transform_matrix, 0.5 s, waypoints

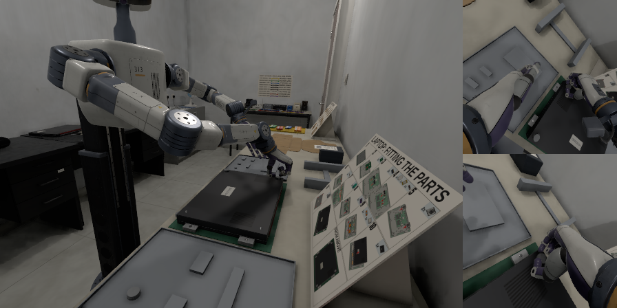R 599 167 21, 1 3 -100, 84 55 2, 8, tips 17 26 107, 19 54 108, 7 44 74, -10 40 66, -21 39 59. L 465 256 110, 30 -81 -50, -54 -58 61, 30, tips 56 -104 74, 27 -143 97, 4 -154 102, -18 -145 97, -40 -123 85. Base. Camera 688 -690 380, -31 90 -30, 94 33 3
right matrix: -0.546 0.838 0.010 0.599 0.837 0.546 0.030 0.167 0.020 0.025 -0.999 0.021; gripper: 0.008; thumb: 0.017 0.026 0.107; index: 0.019 0.054 0.108; middle: 0.007 0.044 0.074; ring: -0.010 0.040 0.066; little: -0.021 0.039 0.059
left matrix: 0.789 -0.537 0.298 0.465 -0.087 -0.579 -0.811 0.256 0.608 0.614 -0.504 0.110; gripper: 0.030; thumb: 0.056 -0.104 0.074; index: 0.027 -0.143 0.097; middle: 0.004 -0.154 0.102; ring: -0.018 -0.145 0.097; little: -0.040 -0.123 0.085
base: 0.000 0.000 0.000

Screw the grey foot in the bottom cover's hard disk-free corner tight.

right matrix: -0.546 0.838 0.010 0.599 0.837 0.546 0.030 0.168 0.020 0.025 -0.999 0.021; gripper: 0.000; thumb: 0.017 0.034 0.103; index: 0.020 0.048 0.104; middle: 0.007 0.044 0.071; ring: -0.010 0.040 0.063; little: -0.020 0.039 0.056
left gripper: 0.029; thumb: 0.057 -0.104 0.074; middle: 0.004 -0.153 0.103; ring: -0.018 -0.145 0.098; little: -0.040 -0.122 0.085
